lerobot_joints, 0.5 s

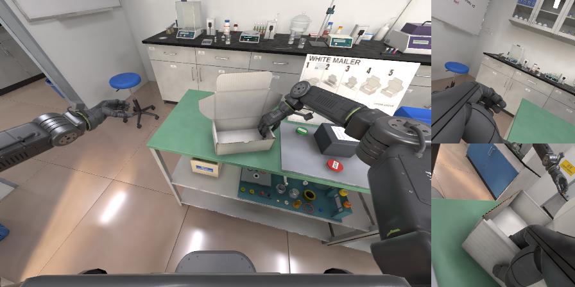R joints 87 38 -97 54 132 -81 -92, 582 -225 834, -1 2 -100, -21 98 2, 3, tips 14 35 102, 20 51 104, 5 50 104, -11 50 101, -23 49 92. L joints 99 82 -109 106 56 -8 103, 583 328 961, 47 -77 -43, -87 -49 -8, 55, tips 13 -5 104, 18 -73 105, 3 -73 105, -10 -73 102, -23 -74 92. Torso joints 609. Base. Head 0 48. Camera 130 1 1277, 67 0 -74, 0 -100 0
{"right_j1.pos": 86.9, "right_j2.pos": 37.6, "right_j3.pos": -97.0, "right_j4.pos": 54.1, "right_j5.pos": 131.8, "right_j6.pos": -80.9, "right_j7.pos": -91.8, "right_grip.pos": 4, "right_thumb_x.pos": 14.0, "right_thumb_y.pos": 34.5, "right_thumb_z.pos": 102.1, "right_index_x.pos": 19.5, "right_index_y.pos": 50.9, "right_index_z.pos": 104.0, "right_middle_x.pos": 4.5, "right_middle_y.pos": 50.2, "right_middle_z.pos": 104.4, "right_ring_x.pos": -10.6, "right_ring_y.pos": 49.6, "right_ring_z.pos": 100.8, "right_little_x.pos": -22.9, "right_little_y.pos": 49.2, "right_little_z.pos": 91.7, "left_j1.pos": 99.1, "left_j2.pos": 82.4, "left_j3.pos": -109.2, "left_j4.pos": 106.5, "left_j5.pos": 56.3, "left_j6.pos": -7.9, "left_j7.pos": 103.1, "left_grip.pos": 69, "left_thumb_x.pos": 12.7, "left_thumb_y.pos": -5.4, "left_thumb_z.pos": 104.4, "left_index_x.pos": 17.6, "left_index_y.pos": -73.2, "left_index_z.pos": 105.3, "left_middle_x.pos": 3.2, "left_middle_y.pos": -73.3, "left_middle_z.pos": 105.2, "left_ring_x.pos": -10.2, "left_ring_y.pos": -73.2, "left_ring_z.pos": 102.0, "left_little_x.pos": -22.5, "left_little_y.pos": -73.7, "left_little_z.pos": 92.1, "t1.pos": 608.9, "forward.pos": 0.0, "left.pos": 0.0, "turn_left.pos": 0.0, "pan.pos": -0.1, "tilt.pos": 48.1}

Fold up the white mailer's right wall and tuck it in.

{"right_j1.pos": 96.4, "right_j2.pos": 32.2, "right_j3.pos": -120.7, "right_j4.pos": 47.0, "right_j5.pos": 151.0, "right_j6.pos": -80.8, "right_j7.pos": -103.8, "right_grip.pos": 0, "right_thumb_x.pos": 15.0, "right_thumb_y.pos": 58.7, "right_thumb_z.pos": 89.0, "right_index_x.pos": 17.2, "right_index_y.pos": 35.3, "right_index_z.pos": 97.1, "right_middle_x.pos": 3.7, "right_middle_y.pos": 42.1, "right_middle_z.pos": 101.1, "right_ring_x.pos": -10.4, "right_ring_y.pos": 48.5, "right_ring_z.pos": 100.3, "right_little_x.pos": -22.5, "right_little_y.pos": 48.5, "right_little_z.pos": 91.5, "left_j1.pos": 87.7, "left_j2.pos": 81.1, "left_j3.pos": -96.4, "left_j4.pos": 100.6, "left_j5.pos": 42.1, "left_j6.pos": -8.1, "left_j7.pos": 127.2, "left_grip.pos": 65, "left_thumb_x.pos": 12.7, "left_thumb_y.pos": -6.2, "left_thumb_z.pos": 104.4, "left_index_x.pos": 17.6, "left_index_y.pos": -71.9, "left_index_z.pos": 105.3, "left_middle_x.pos": 3.2, "left_middle_y.pos": -72.4, "left_middle_z.pos": 105.2, "left_ring_x.pos": -10.3, "left_ring_y.pos": -72.7, "left_ring_z.pos": 102.0, "left_little_x.pos": -23.1, "left_little_y.pos": -72.9, "left_little_z.pos": 92.5, "t1.pos": 601.6, "forward.pos": 0.1, "left.pos": 0.0, "turn_left.pos": 0.0, "pan.pos": -0.2, "tilt.pos": 48.1}
